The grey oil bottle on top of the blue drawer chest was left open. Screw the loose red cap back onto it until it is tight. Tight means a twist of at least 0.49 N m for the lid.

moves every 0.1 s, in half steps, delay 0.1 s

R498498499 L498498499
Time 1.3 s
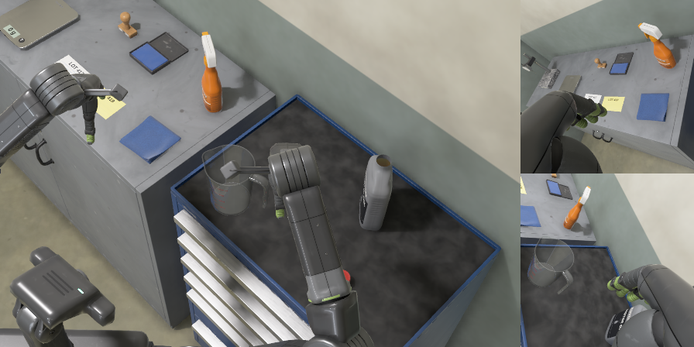C555 R512775436500600500501500600096t515488623i521606624m504606625r487607622l472604602e533772353 L418781482500600500500500400096t515512623i521394624m504394625r487393622l472396602e359779431

hold
Ri501500500r500489501l500498501
Ri502500500m501500500r500458494l502476507
Rm502500500r502436467l506446496
R496498500m502500500r503448447l507438468
Ri501500500r502475456l504462454
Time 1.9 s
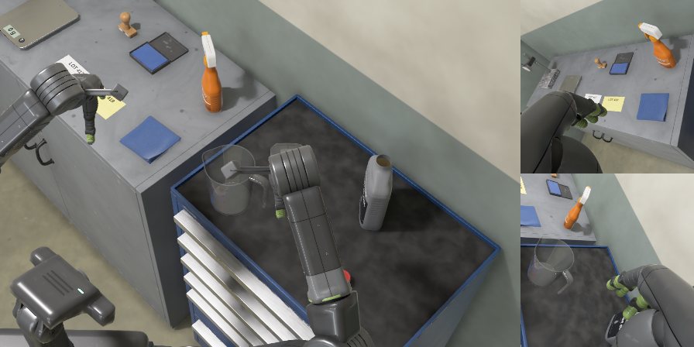C555 R512775436500600500501500600096t515488623i523605624m505606625r488551604l476564606e533772352 L418781482500600500500500400096t515512623i521394624m504394625r487393622l472396602e360779431

Rl502488462
Rl500500484
Rr500501495l501500495
R504506500500504500500
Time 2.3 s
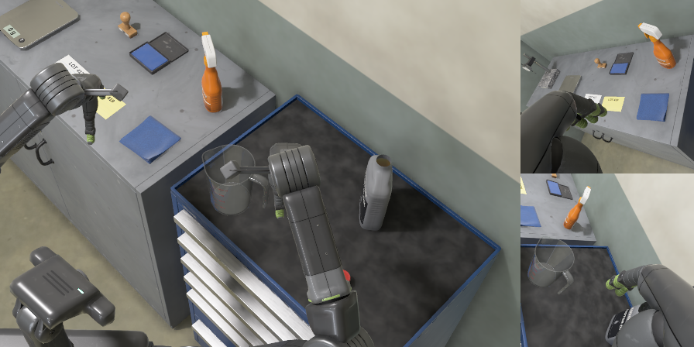C555 R512775436500600500501500600096t515488623i524605624m506606625r490539570l478539561e533772353 L418781482500600500500500400096t515512623i521394624m504394625r487393622l472396602e360779431

R515520501500512500500
R527534500500520500500l500500499
R534542500500524500500
R539546498500528500500
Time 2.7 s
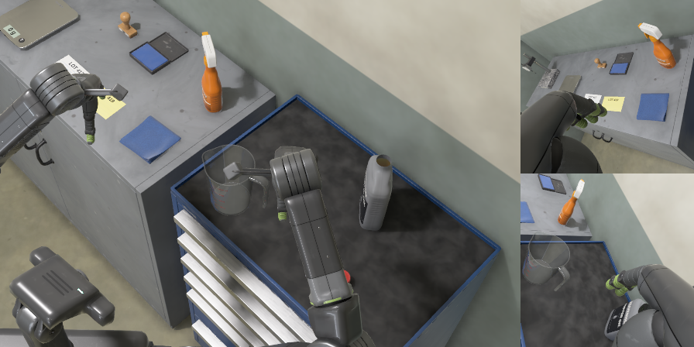C555 R516780436500600500510500600096t515488623i524605624m506606625r490540566l479539560e536775351 L418781482500600500500500400096t515512623i521394624m504394625r487393622l472396602e360779431

R544550498501532498500
R547554497501534498500
R547558497498534499500
R547560500498536499500 L496500500
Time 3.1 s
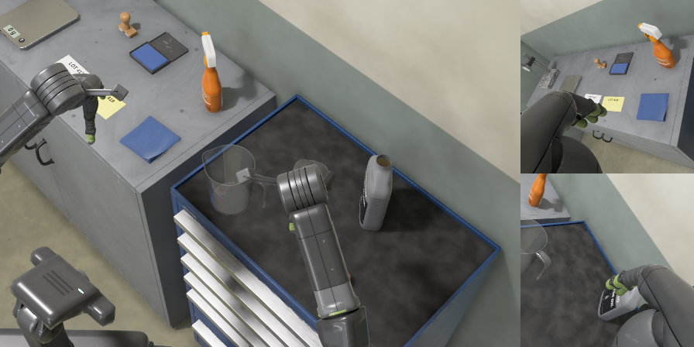C555 R524790436500600501530500595096t515488623i524605624m506606625r490540566l479539560e539781347 L418781482500600500500500400096t515512623i521394624m504394625r487393622l472396602e359779431

R549560501498536499500
R546556502501534498500
R543552500501530498500
R537544499501526498500
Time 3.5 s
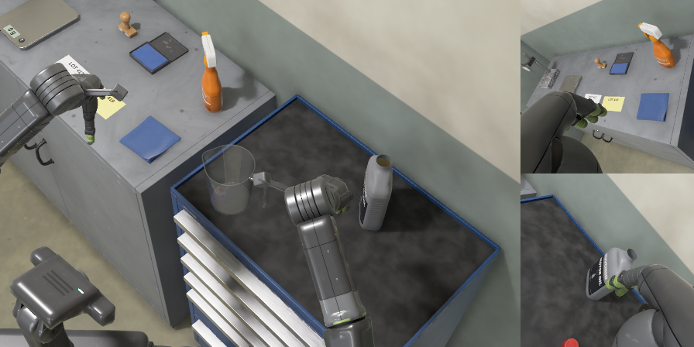C555 R534802436500600500551500586096t515488623i524605624m506606625r490540566l479539560e542786346 L418781482500600500500500400096t515512623i521394624m504394625r487393622l472396602e359779431

R530538498498522499500
R522526498498516499500
R510512498
hold
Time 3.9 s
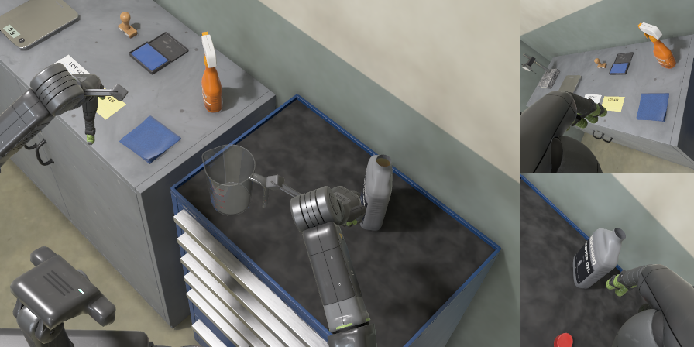C555 R540809436500600500562500579096t515488623i524605624m506606625r490540566l479539560e543788345 L418781482500600500500500400096t515512623i521394624m504394625r487393622l472396602e359779431

hold
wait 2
R496496500
hold
R496496500
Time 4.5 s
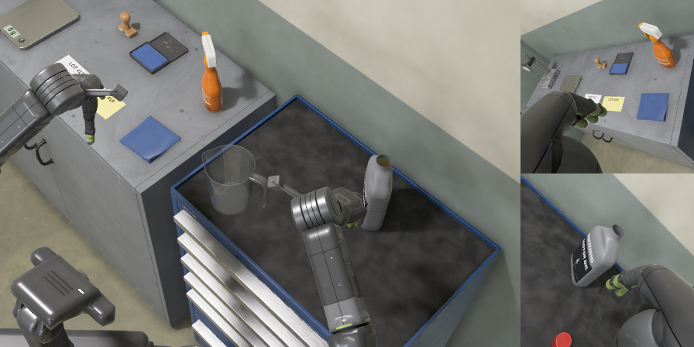C555 R540808436500600500562500578096t515488623i524605624m506606625r490540566l479539560e543788345 L418781482500600500500500400096t515512623i521394624m504394625r487393622l472396602e359779431

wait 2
R502514501500502500500t500503501i500494501m500497500
R506534501500506500500t500509501i500488501m500491500
R511554501500508500500t500512501i500486501m500488500e511524492
R515562501500510500500t500512500i500494500m500488500e510526489 L498498499
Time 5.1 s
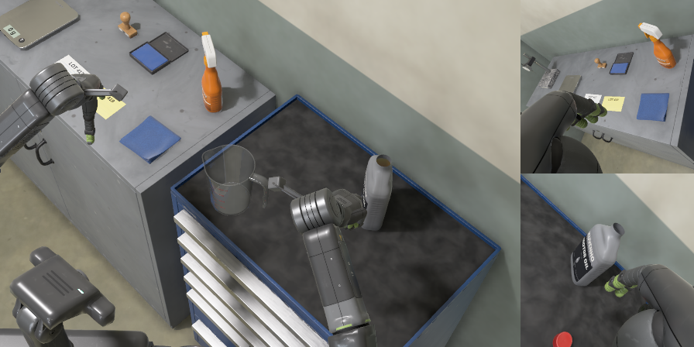C555 R541813436500600500564500577090t515494624i524596626m506601625r490540566l479539560e544791344 L418781482500600500500500400096t515512623i521394624m504394625r487393622l472396602e359779431

R518568500500510500500t500504500i500496500m500495500e510528489
R519572498500510500500t500505500i500498500m500495500e508526488
R519574498500510500500t500505500m500498500
R518576500500510500500t500512500i500496500m500495500r500501498l500501498
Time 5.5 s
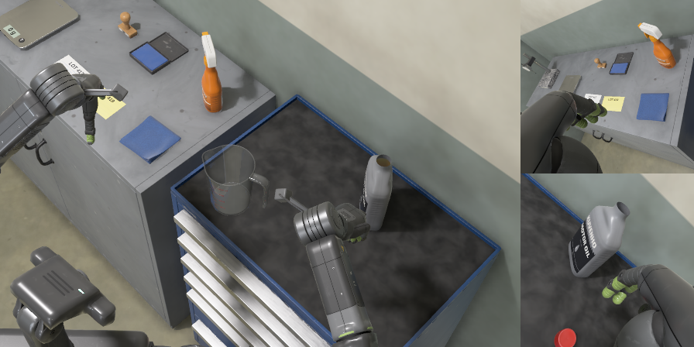C555 R545826436500600500569500573073t515502624i524590626m506591625r490540566l479539560e545795342 L418781482500600500500500400096t515512623i521394624m504394625r487393622l472396602e359779431

R517572502500510500500t500502500i500499500m500499500r500501500l501500500
R517568502501510498500t500498500
R514560503501508498500r500500501l500500501
R511550501500506500500t500497500
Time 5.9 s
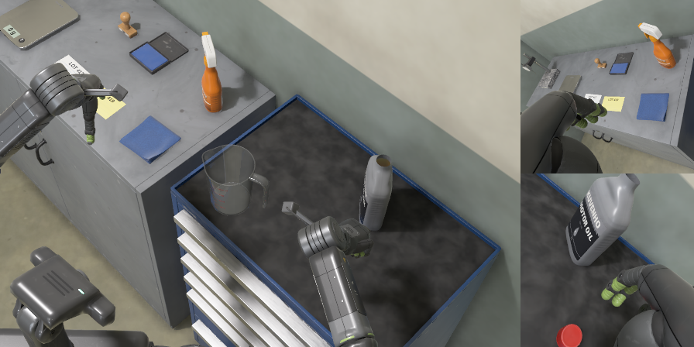C555 R548840436500600500573500568068t515506624i524589626m506589625r490541566l479539559e546797342 L418781482500600500500500400096t515512623i521394624m504394625r487393622l472396602e359779431

R504530500500504500500
hold
hold
hold
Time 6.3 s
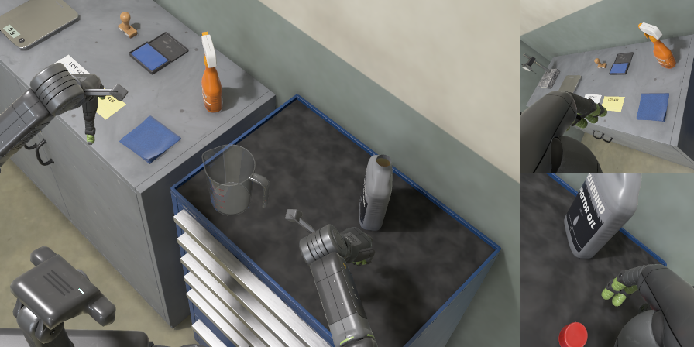C555 R550846436500600500575500566070t515505624i524589626m506590625r490541566l478539560e546797342 L418781482500600500500500400096t515512623i521394624m504394625r487393622l472396602e359779431

R500508500
R500518500
R500528500
R499532502
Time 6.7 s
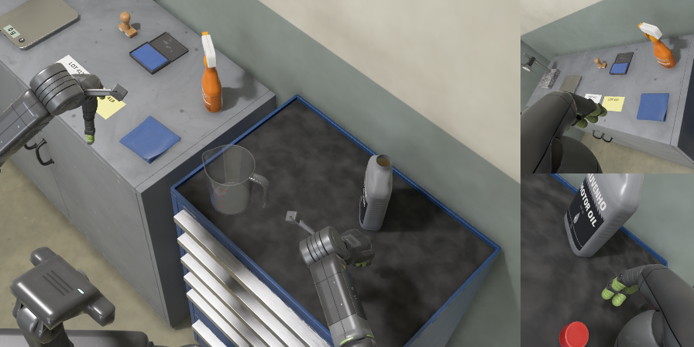C555 R550849436500600500575500566070t515505624i524589626m506590625r490541566l478539560e546798342 L418781482500600500500500400096t515512623i521394624m504394625r487393622l472396602e359779431

R499538502
R497542501
R498544499
R498542499
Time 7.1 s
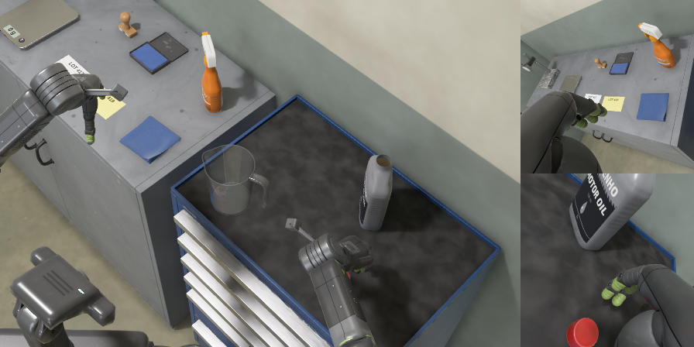C555 R550857437500600500575500566070t515505624i524589626m506590625r490541566l478539560e547799343 L418781482500600500500500400096t515512623i521394624m504394625r487393622l472396602e359779431

R498540499
R498536499
R498532499
R496526498
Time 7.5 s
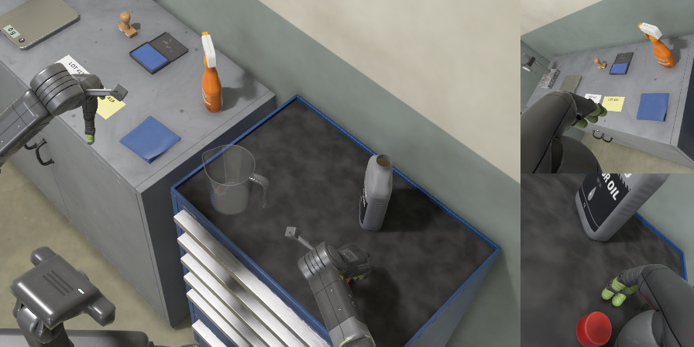C555 R550865436500600500575500566070t515505624i524589626m506590625r490541566l478539560e547800344 L418781482500600500500500400096t515512623i521394624m504394625r487393622l472396602e359779431

R496516500
hold
hold
hold
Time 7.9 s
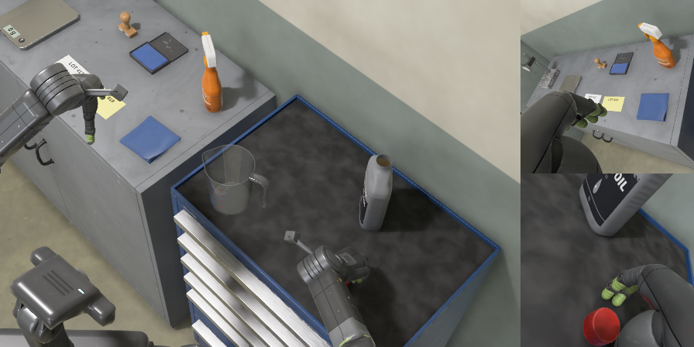C555 R550867436500600500575500566070t515505624i524589626m506590625r490541566l478539560e548800344 L418781482500600500500500400096t515512623i521394624m504394625r487393622l472396602e359779431

R501498498t500503500i500498500m500497500
R503500499t500508500i500493500m500492500
Rt500512500i500489500m500488500
Rt500511500i500489500m500488500
Rt500510500i500488500m500488500
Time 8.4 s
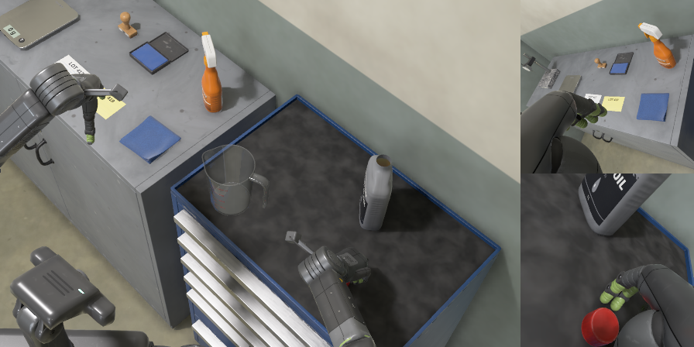C555 R551867436500600500575500566049t515515624i524579626m506578625r490541566l478539560e548800344 L418781482500600500500500400096t515512623i521394624m504394625r487393622l472396602e359779431

Rt500510500i500488500m500488500
Rt500509500i500494500m500495500
Rt500499500m500495500
Rt501513497i499493498m500494498r500500499l501500499
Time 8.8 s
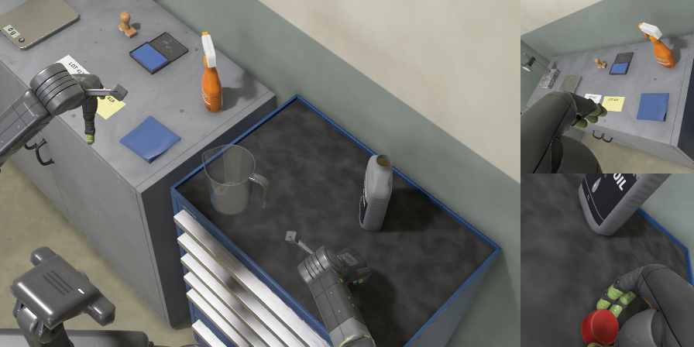C555 R551867436500600500575500566035t515521625i524571626m506570626r490541566l478539560e548800344 L418781482500600500500500400096t515512623i521394624m504394625r487393622l472396602e359779431

Rt503527491i498485495m500487494r500500497l501500497
Rt504537486i498481494m500484492
Rt503534487i498483494m500485493r500500497
Rt503535487i498481494m499483493r500500497l501500498
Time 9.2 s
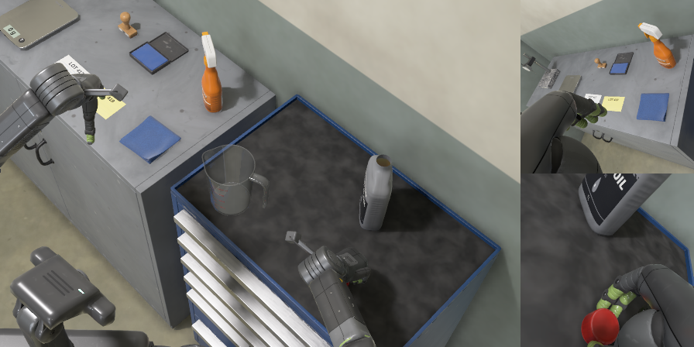C555 R551867436500600500575500566031t516523624i524569625m506568625r490540563l479539557e548800344 L418781482500600500500500400096t515512623i521394624m504394625r487393622l472396602e359779431

Rt503534488m499483494l501500498
Rt503532489i497482495m499484494r500500497l500500498
Rt502530490i497483496m500485495r500500497l500500498
Rt502527491i497485496m500487495l500500498
